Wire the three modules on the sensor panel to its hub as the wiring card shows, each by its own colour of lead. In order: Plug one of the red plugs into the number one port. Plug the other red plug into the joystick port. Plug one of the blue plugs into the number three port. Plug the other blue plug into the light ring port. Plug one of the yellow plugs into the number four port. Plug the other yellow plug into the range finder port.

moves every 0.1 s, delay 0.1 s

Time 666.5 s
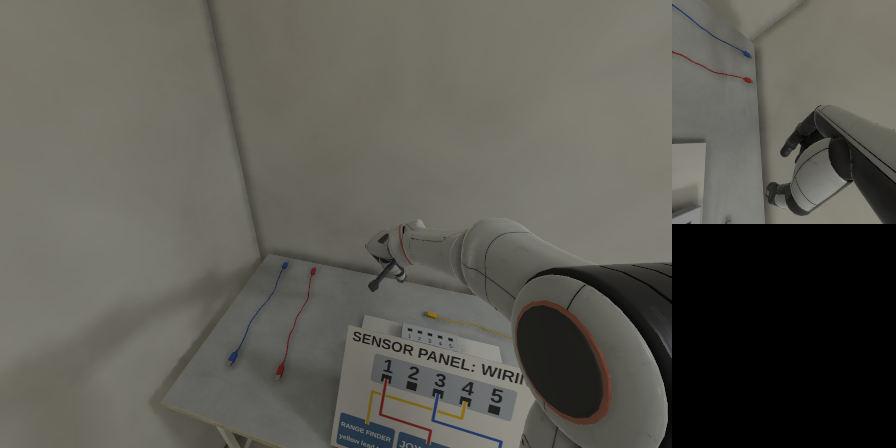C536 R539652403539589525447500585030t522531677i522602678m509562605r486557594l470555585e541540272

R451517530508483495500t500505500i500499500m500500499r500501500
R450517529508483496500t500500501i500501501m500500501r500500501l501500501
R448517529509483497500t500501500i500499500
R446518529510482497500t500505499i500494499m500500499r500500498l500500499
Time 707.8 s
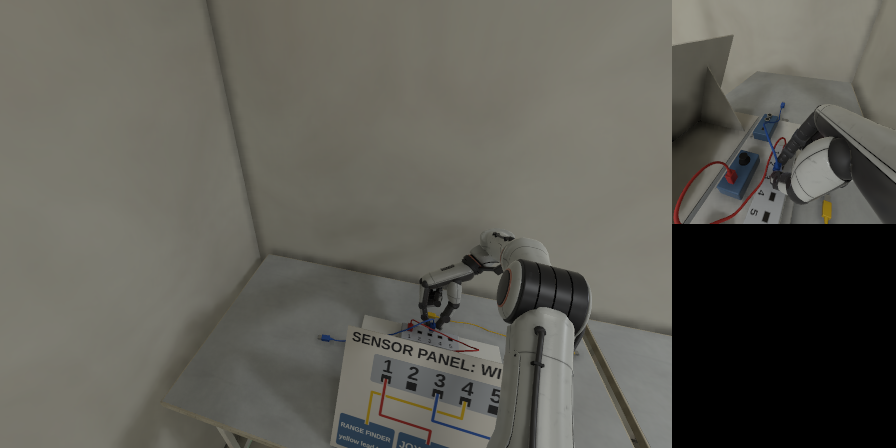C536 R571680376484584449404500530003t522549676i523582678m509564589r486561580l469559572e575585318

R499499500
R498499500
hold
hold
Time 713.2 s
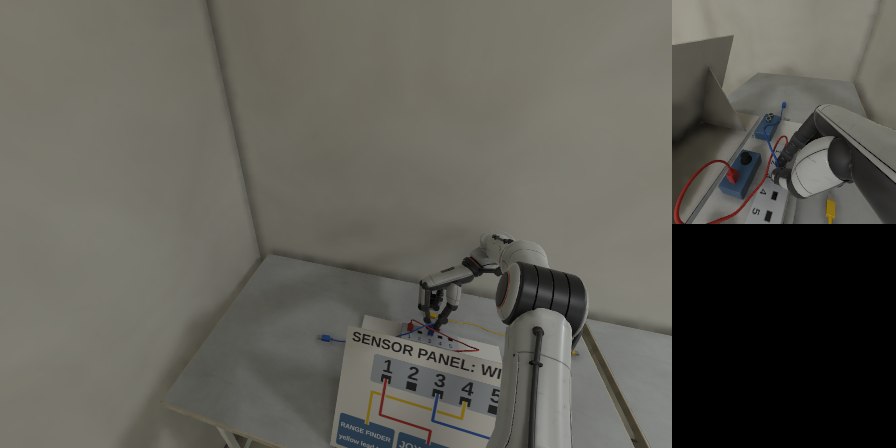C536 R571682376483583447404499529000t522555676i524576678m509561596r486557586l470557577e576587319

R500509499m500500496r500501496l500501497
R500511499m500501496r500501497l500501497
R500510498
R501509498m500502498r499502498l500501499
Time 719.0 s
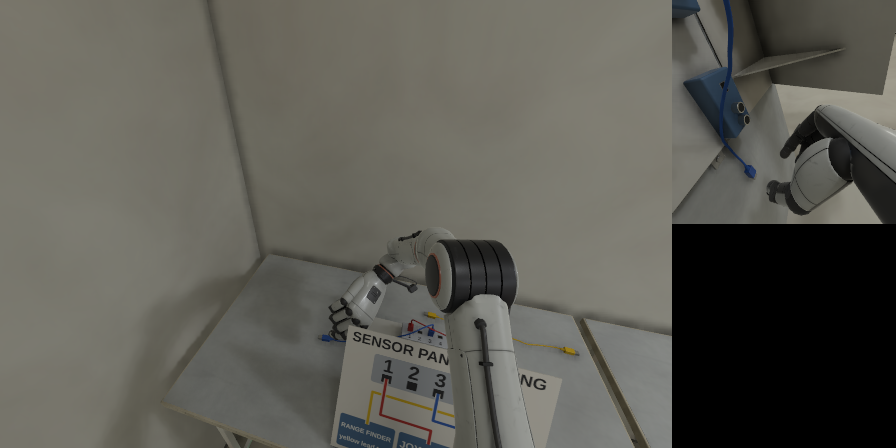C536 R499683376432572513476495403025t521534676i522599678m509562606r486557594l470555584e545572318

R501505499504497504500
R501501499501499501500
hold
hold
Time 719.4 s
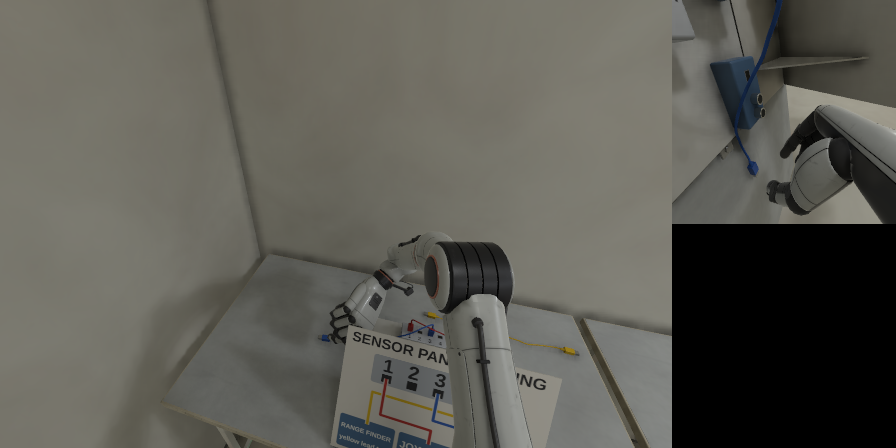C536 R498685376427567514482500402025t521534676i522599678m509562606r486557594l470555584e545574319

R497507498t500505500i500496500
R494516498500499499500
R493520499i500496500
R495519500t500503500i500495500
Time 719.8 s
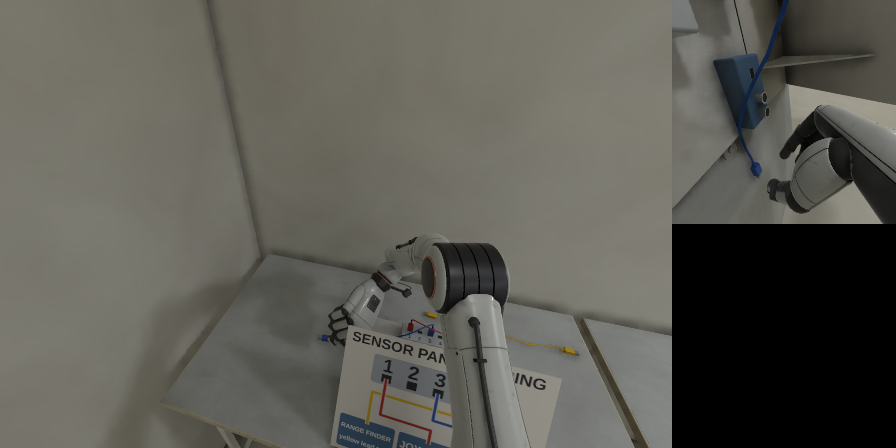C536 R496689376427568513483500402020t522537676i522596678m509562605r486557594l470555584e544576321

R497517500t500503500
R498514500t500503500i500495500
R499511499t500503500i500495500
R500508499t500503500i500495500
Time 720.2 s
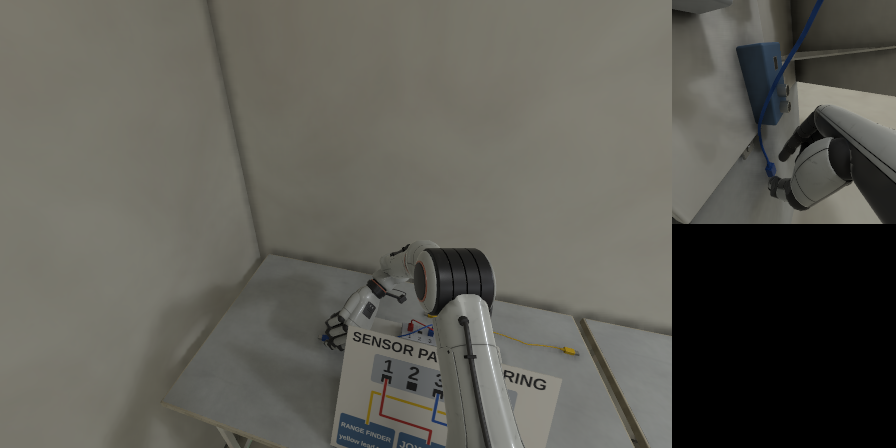C536 R494697376428568512483500401014t522541676i522591678m509562605r486557594l470555584e543581324

R501505499t500503500i500495500
R501503499t499503500i500495500
R500502497t500504500i501494500
R500502496t500504500i501493499
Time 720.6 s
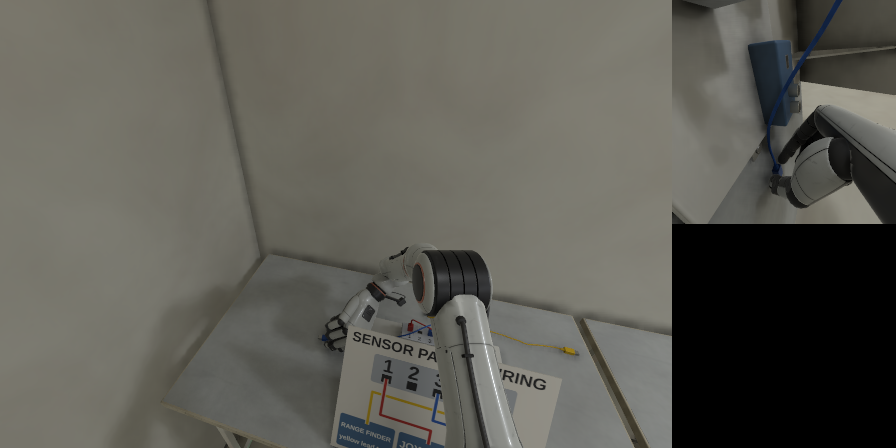C536 R494699376427568513483500401009t521544676i522586679m509562605r486557594l470555584e543583325

R500502496t500504500i501492499
Rt500504500i501493499
Rt500501500i500496499
R500502499t501507498i502491497m500500497r500500497l500501498
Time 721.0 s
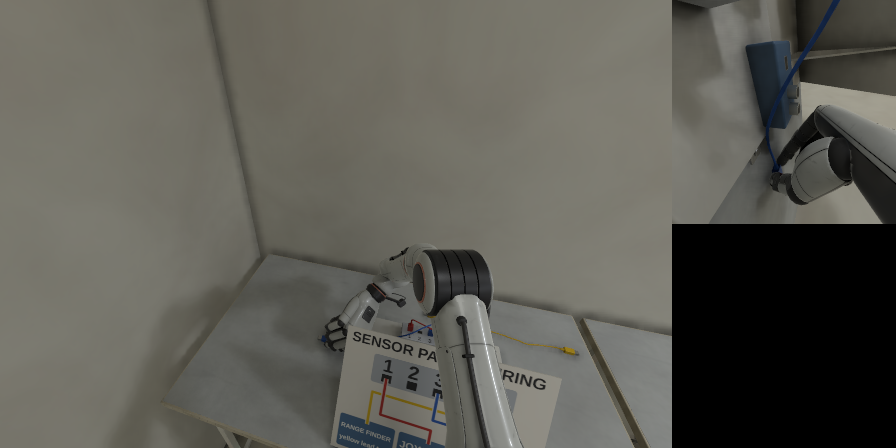C536 R494699375427568513483500402003t521548677i522582679m509562605r486557594l470555584e543582324

R500501499t501513496i502486495m500499495r500500496l500500496
R501495498501501500500t502514495i503484494r500500496l501501496
R504486498502501500500t501514496i503483494m500500495r500500496l501501496
R510473495503502500500t501512497i502486496m500500495r500500496l501501497
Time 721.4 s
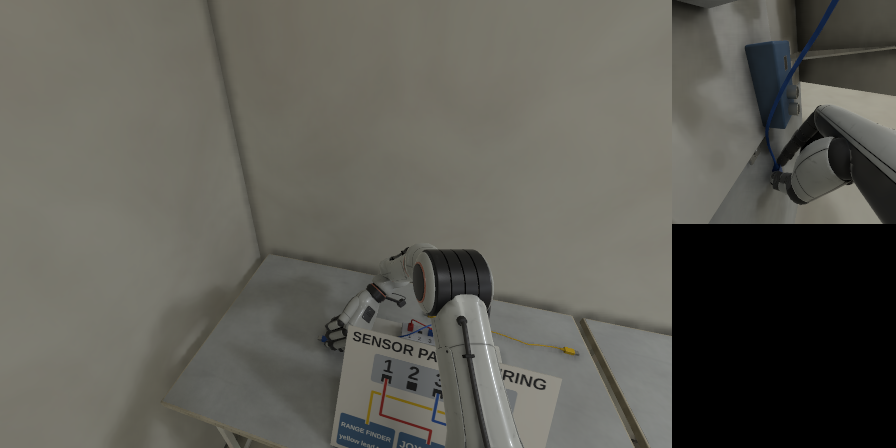C536 R494699375427567513482500402001t521549676i523581678m509561601r486557590l470556581e543581324

R518463492502504499500t501508498i501491498m500500496r500500496l500501497
R526457489494507495500t501507498i501493498m500500496r500501496l500501497
R533453487485509491500t501509498i501492497m500500496r499501496l500501497
R537455486481509489500t502511497i502490496m500500496r499501496l500501497
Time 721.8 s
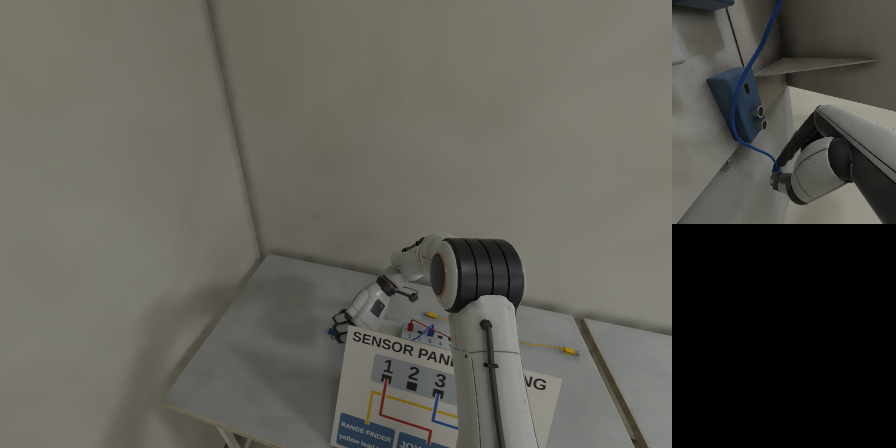C536 R503682372433572517473498404002t521548676i523580679m509562595r486558584l470558576e548566313

R541457486481510488500t502513496i502489496m500500496l500501497
R543460485482510488500t502514496i502487496m500501497r500502498l500501498
R545461484483511488500t502515496i502485495m500501497r500502498
R545465484484511488500m500502498
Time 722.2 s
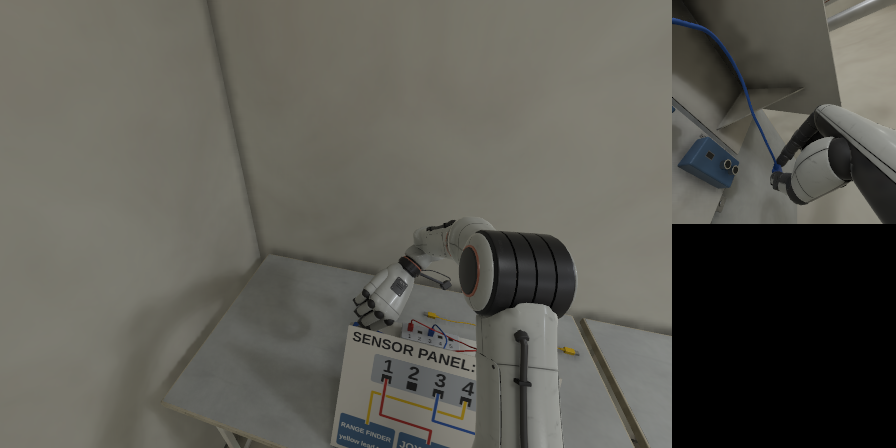C536 R520667366447584507458481411002t521549676i523581678m509562591r486559581l469559573e551560307

R547466484485511488500r499502499
R548469484486512487500
R551470483486513487500
R551473483486514487500
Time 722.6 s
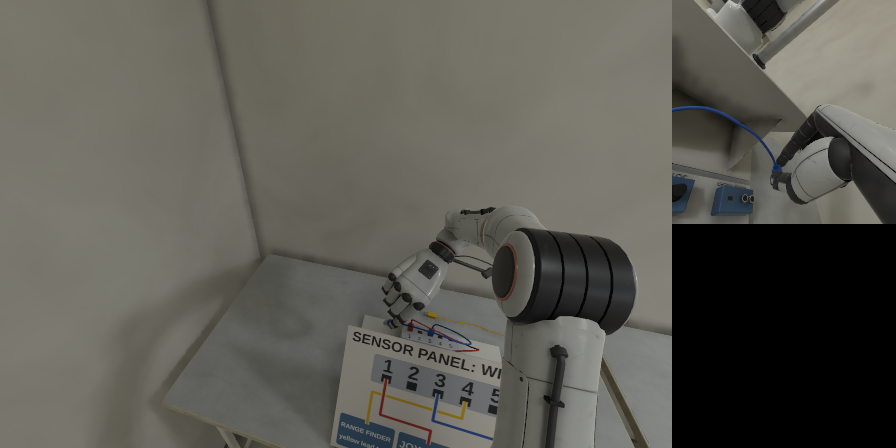C536 R543651358466594495436473428002t521549676i523580678m509564589r485561580l469559572e558554298

R552476484486515486500
R553479484486515486500
R555483484485516486500
R555491486484518486500
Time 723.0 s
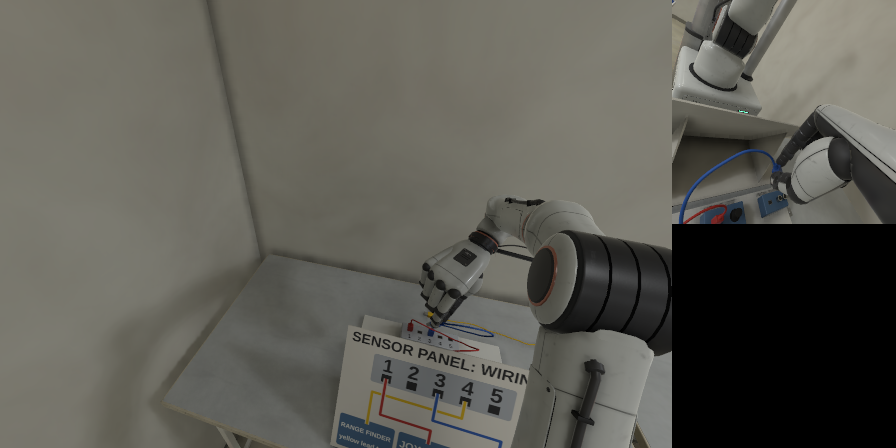C536 R563642351480597484419474447002t521549676i523580678m509564589r485561580l469559572e563552294

R554498488484519486500
R551509490483518487500
R548519493482518488500
R543533497482519490500
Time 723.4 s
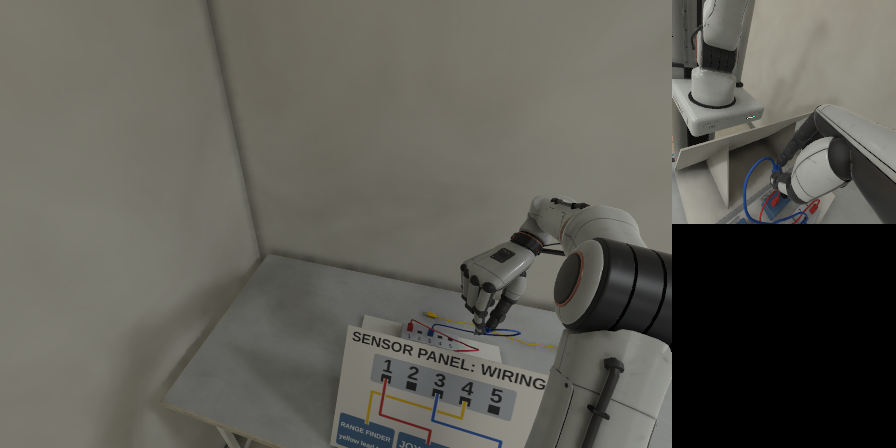C536 R587641345491593465404482477002t521549676i523580678m509564589r485561580l469559572e572557296

R537544499482519492500
R530554501484518494500
R521557503487516495500
R513554502490514496500
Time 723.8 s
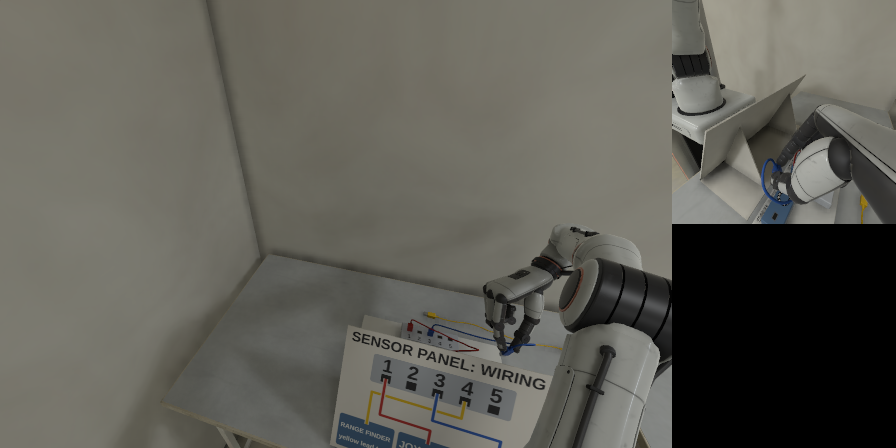C536 R603661343485580442401491513002t521549676i523580678m509564589r485561580l469559572e589578306

R507546502493511497500
R504533501496508498500
R502521501498505498500i503483494
R501510501
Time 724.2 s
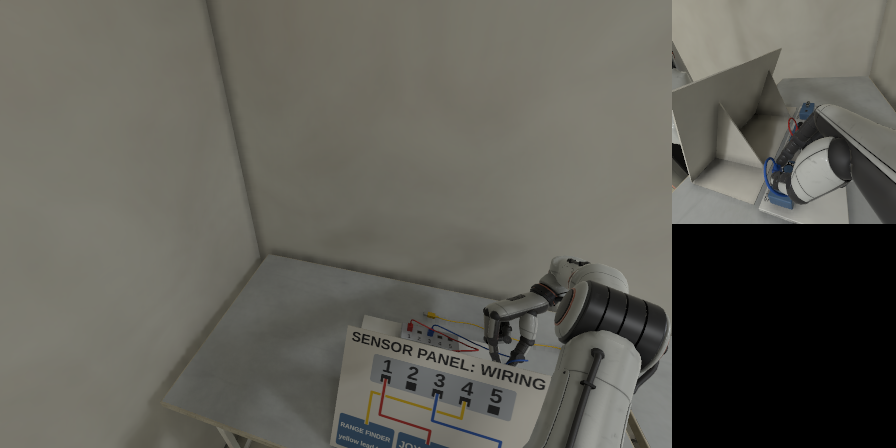C536 R606677344478574436404495528002t521549676i523580678m509564589r485561580l469559572e594588308

hold
Rt501513496i502486495
Rt501509498i501490497r500500499
R499500499501500499500t501507498i501492498
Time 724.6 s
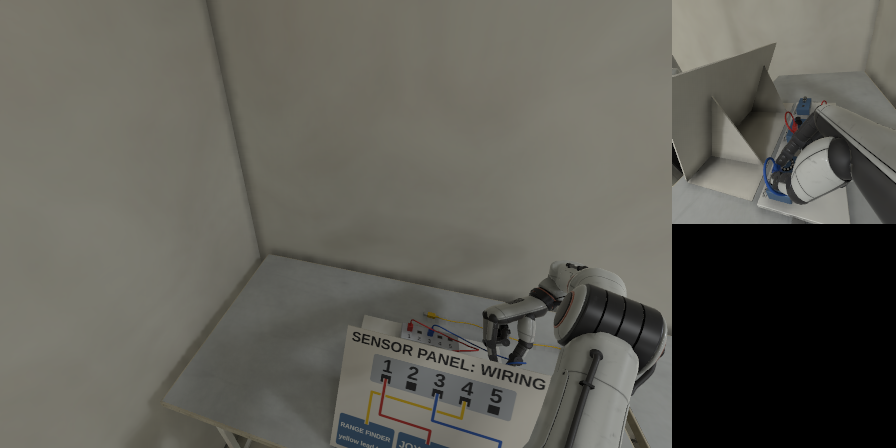C536 R606680344478574436405497530003t521548677i523580678m509564589r485561580l469559572e595589309

R499502500500501497500m500499501
R499504500499501496500t501508498r500500501
R499505500
R499505500
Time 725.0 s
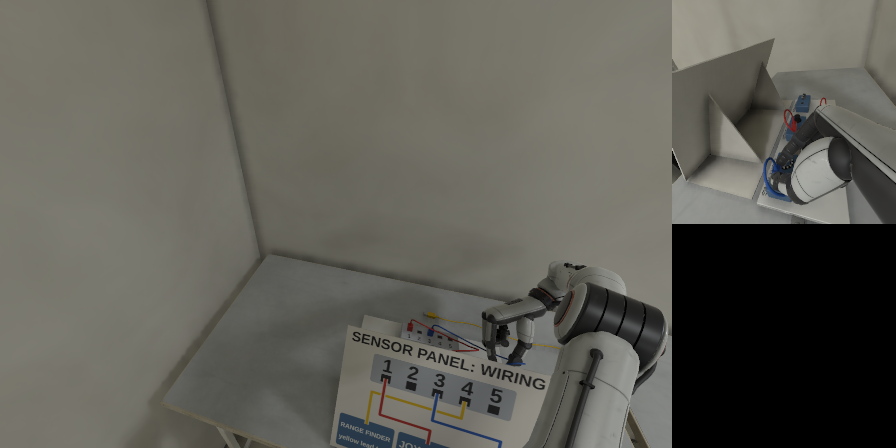C536 R606681344479574436405500531003t521548677i523580679m509563590r486561580l469559572e594588309

R499505500501500499500
R499504499
R499504499
R500504499
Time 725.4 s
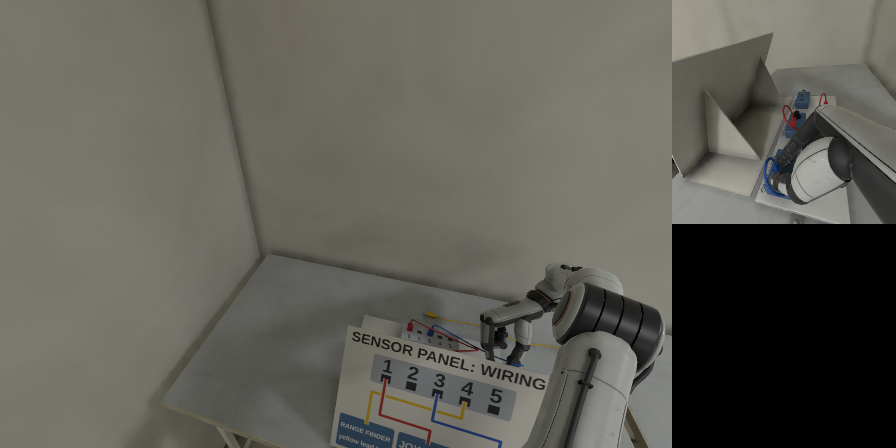C536 R606684344480574436405501531003t521548677i523580679m509563590r486561580l469559572e594589309

R500505499t501509498i502490497
R500505498t501511497i502489496r500500499
Rt501512497i502487496
Rt501514496i502486495m500501499
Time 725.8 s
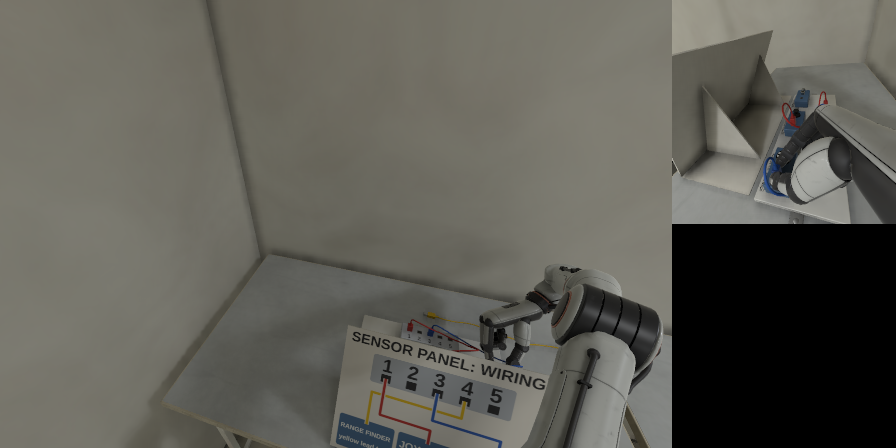C536 R606685345480574436405501531003t522548677i523580679m509563590r486561580l469559572e594590309

Rt501515496i502485495r500501499
Rt501517495i502484494
hold
Rt501512496i502489496m500500503r500499502l501499502
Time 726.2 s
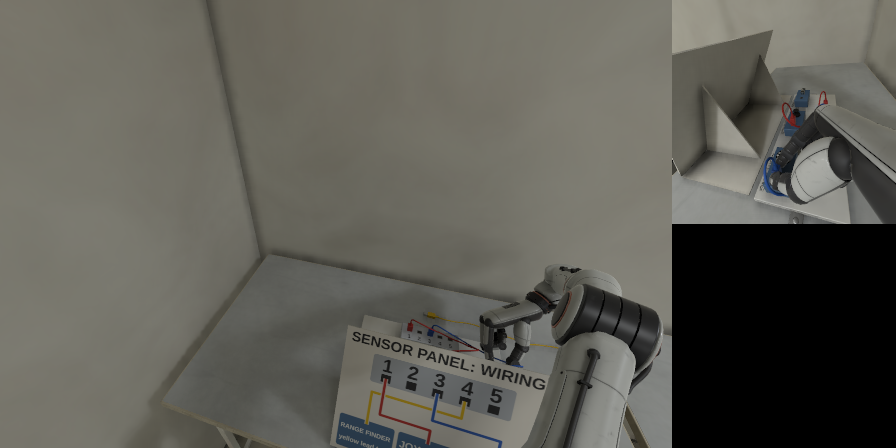C536 R606685345480575436405501531003t522548677i523579678m509564589r486561580l469559572e594590309

R500501498t500505499i500499499m500498509r500497509l501499505
R501501498t499499500i499506500m500496511r500497507l502496508
R501500498i499506500m499499511r500498510l501498509
R500495498t499498500i499505500m499500507r500499507l500499506
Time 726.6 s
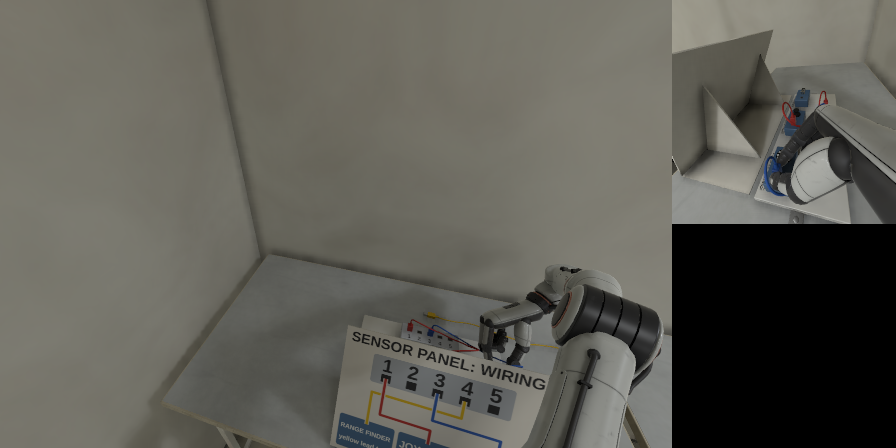C536 R607685344480575436405501531003t521548677i522584678m509561599r486558588l470556579e595590309

R500490498t500499500r500499504l500500503
R499489498500500500500i500501500m500500502r500500502l500500502
R499491497i500499500
R499494497
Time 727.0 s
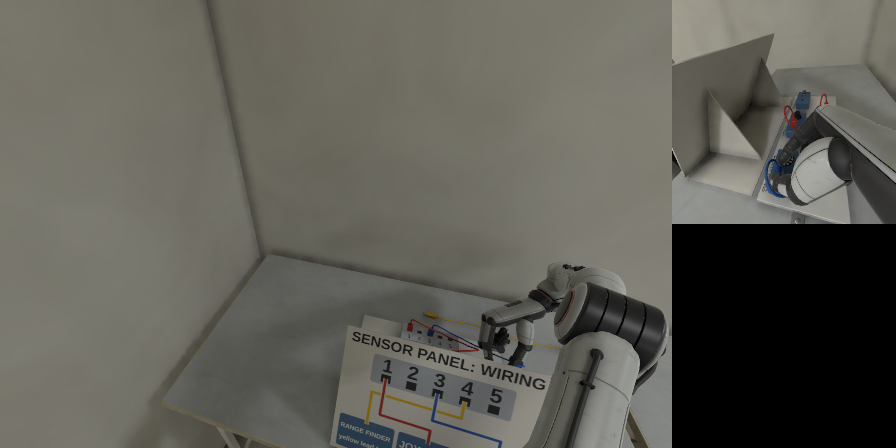C536 R607682344480575436405501531006t521547677i522587678m509562605r486557594l470556585e594587308

hold
hold
hold
Rt500505500i500494500
hold
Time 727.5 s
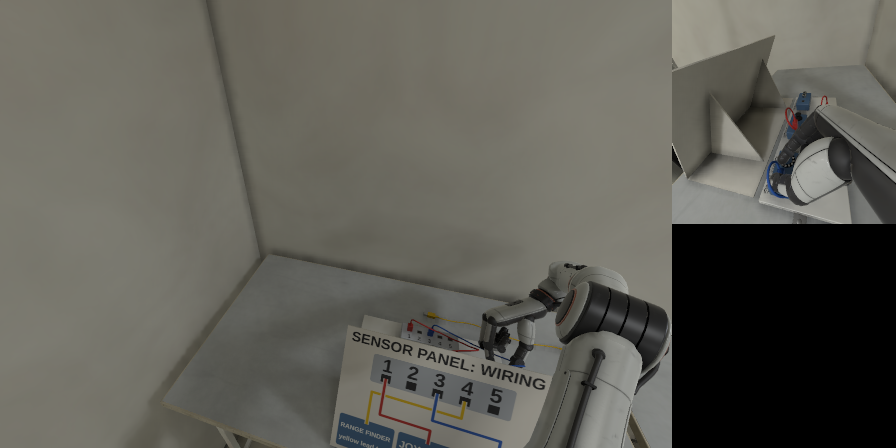C536 R607681343480574436405501531006t521547677i522586678m509562605r486557594l470556585e594587308

Rt500505500i501494500
Rt500504500i501494500
Rt500504500i501494500
Rt500505500i501493499
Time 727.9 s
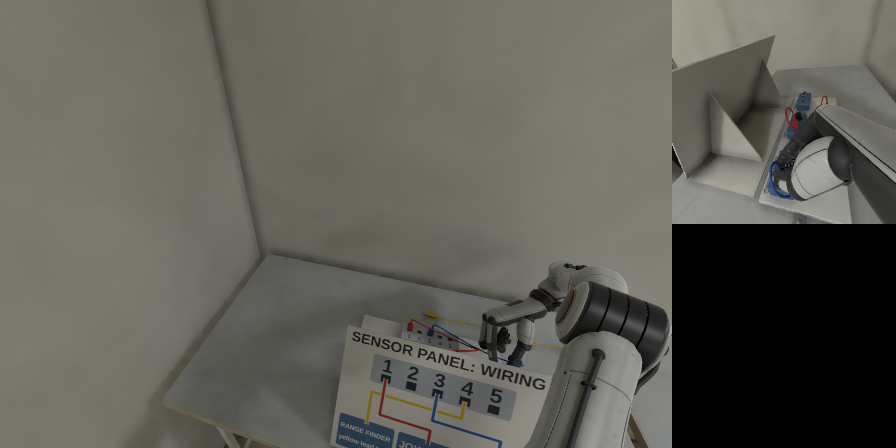C536 R607681343480574436405501531000t521553677i523579679m509562605r486557594l470556585e594587308

Rt500504499r500500499
Rt501510497i502488496m500500497r500500497l501500497
R500501499t502516495i503482494m500499495r500500496l501500496
R500504499t501517494i503482493r500500496
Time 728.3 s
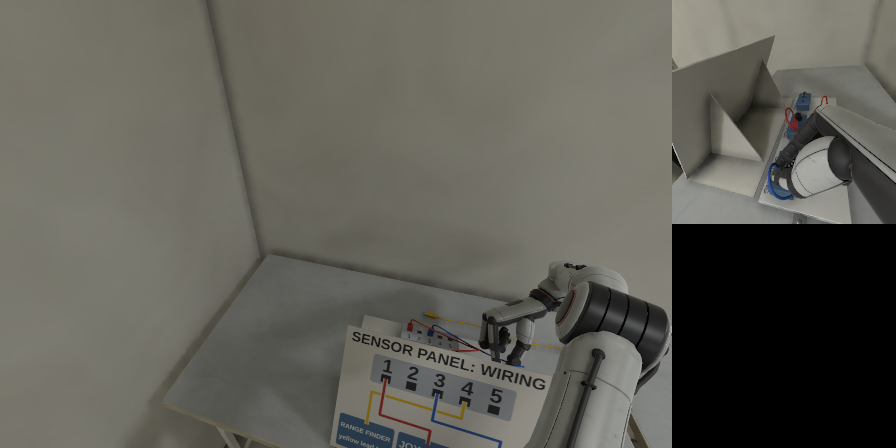C536 R607681343480574436405501531000t522554677i524576679m509562603r486557592l470556583e594587308

R500506499m500500495r500500496l501501496
R499508499m500500495r500500496
R499509499m500500496r500500496l501501497
R499510499m500500496r500501496l500501497
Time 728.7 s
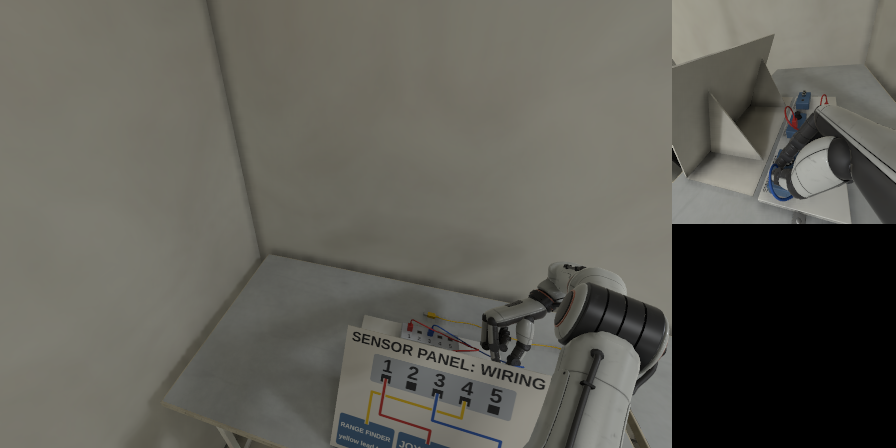C536 R607682344480574436405501531000t522554677i524575679m509561598r486557587l470557579e594588309

R500509499m500500496r500501496l500501497
Rm500500496r499501496l500501497
R500505497m500501497r499501497l500501497
R499499497
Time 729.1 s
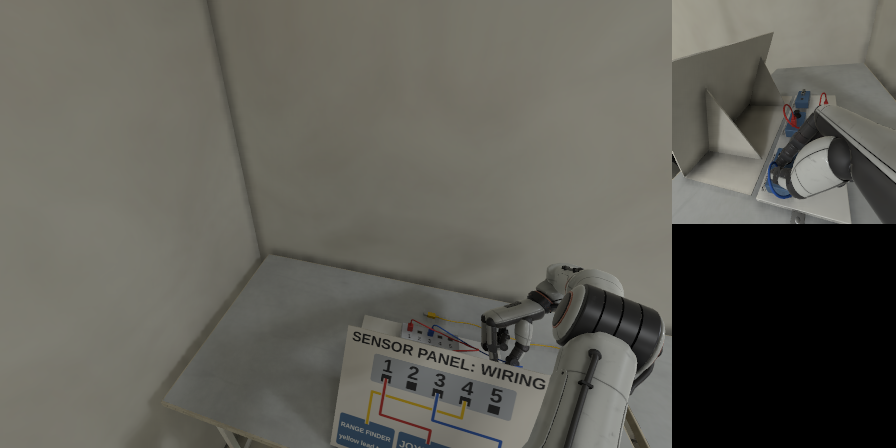C536 R607684344480574436405501531000t525555677i524576679m509561592r486558583l470558575e595590309

R499496497m500502498r500502498l500501498
R499496497
hold
Ri503482494r499502499
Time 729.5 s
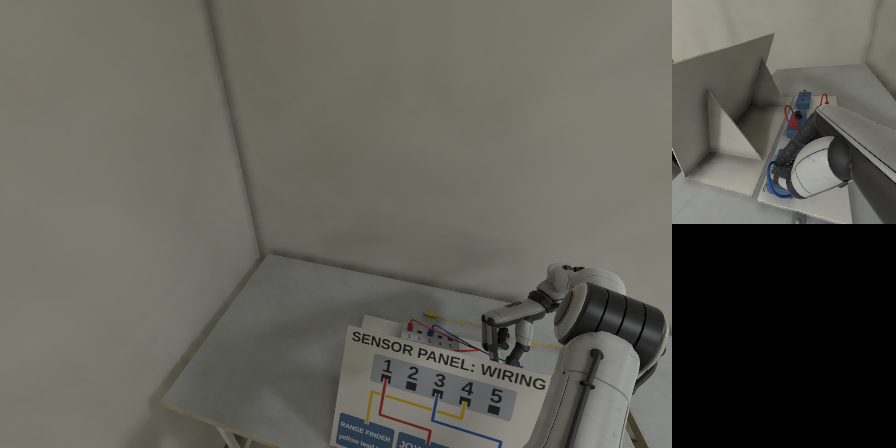C536 R607683343480574436405501531000t523555677i523576679m509563590r486560580l469559572e594588308

hold
hold
hold
hold
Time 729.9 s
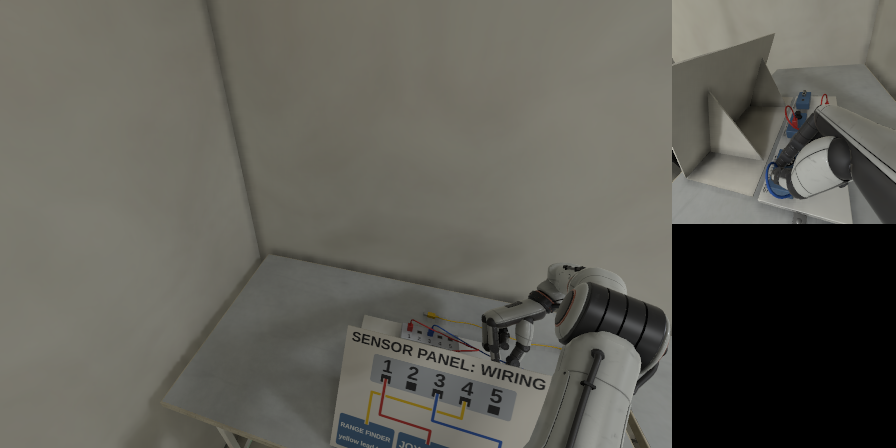C536 R607683343480574436405501531000t522555676i523576679m509564590r485561579l469560572e594588308

Rt500514496i502485495m500500501r500500501l501499501
R500499499t499504498i500498498m500500503r500498506l502497504
R500499500t499495500i499508500m500499509r500497511l501497509
R501498503t499492500i498514501m500498514r500497511l501498510
R503495513t499491500i499510499l500499507
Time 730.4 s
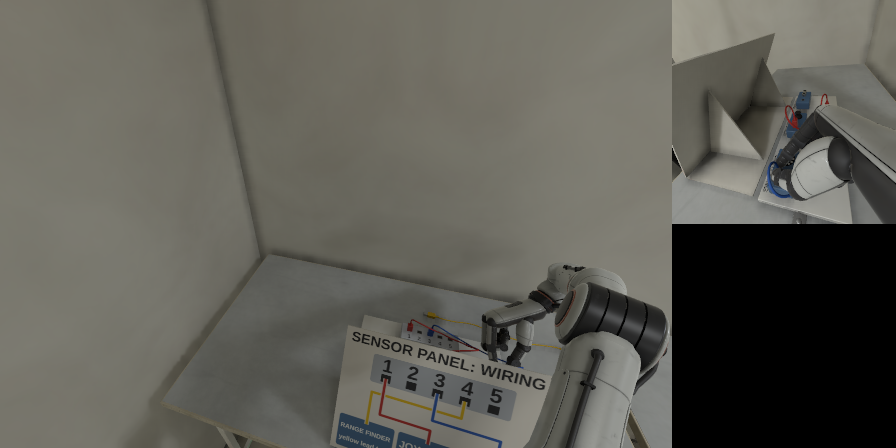C536 R607682344480575436405501531001t521550676i522583679m509562600r486558590l470556581e594588309

R506493521t500496500i500504499m500499505r500500503
R504495516i500499499m500500502r500500502l500500502
hold
R499500499
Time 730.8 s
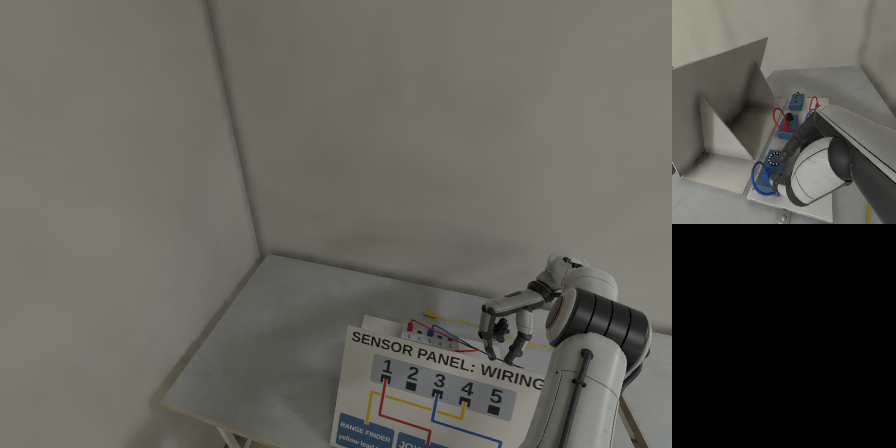C536 R609681350480574436405501531006t521546676i522586678m509562605r486557594l470556585e595594311

hold
R500499499t500497500i500503500
R501493501503504500500t500491500i499509500
R502487503506508500500t500488500i499513500
R504482505509513499500
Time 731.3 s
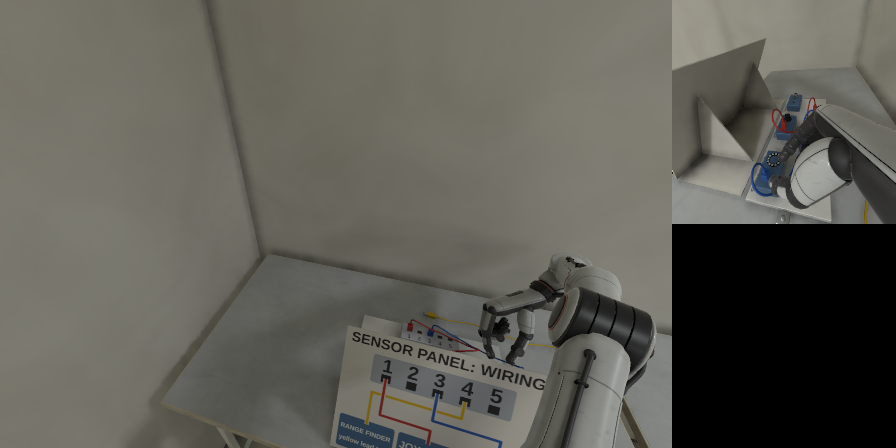C536 R609679351478576439406500534015t521540676i522592678m509562606r486557594l470556585e595593310

R505480508512517498500i500505500
R506479511515520497500
R506480513516521496500
R506485515517522494500
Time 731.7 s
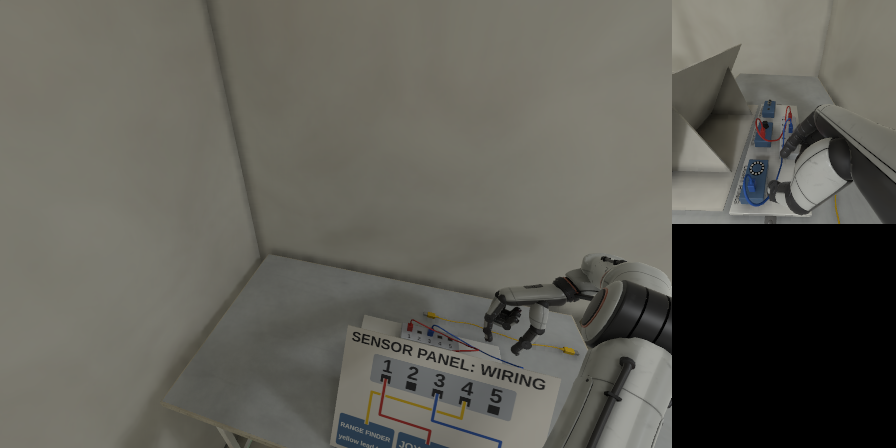C536 R611672356468586461418495557025t521534676i522599678m509562606r486557594l470556585e595579301

R506492518518522491500
R506501521518520488500
R506508523517518485500
R506517525516517482500
